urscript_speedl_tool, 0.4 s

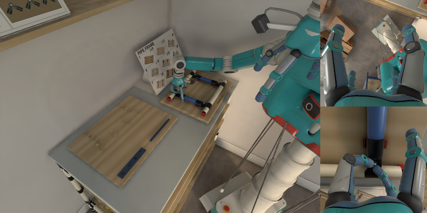R 118 766 909, 6 100 -3, -97 5 -24, 3, tips 0 -9 112, 78 0 121, 0 8 111, -77 0 121. L 248 225 291, 0 100 0, -45 0 89, 126, tips 0 73 123, 73 0 123, 0 -73 123, -73 0 123. Base. Camera 1616, 0 70 72, 100 0 0

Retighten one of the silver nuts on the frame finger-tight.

speedl(in_tool([0.000, 0.000, -0.010, 0.00, 0.01, -1.71]), a=5) # right
rq_move(226) # right
set_thumb([0.000, -0.018, 0.005]) # right
set_index([0.011, 0.000, -0.007]) # right
set_middle([0.000, 0.022, 0.007]) # right
set_ring([-0.012, 0.000, -0.006]) # right
speedl(in_tool([0.000, 0.000, 0.000, 0.00, 0.00, 0.00]), a=5) # left
rq_move(0) # left
set_thumb([0.000, 0.000, 0.000]) # left
set_index([0.000, 0.000, 0.000]) # left
set_middle([0.000, 0.000, 0.000]) # left
set_ring([0.000, 0.000, 0.000]) # left
set_base([0.000, 0.000, 0.000])
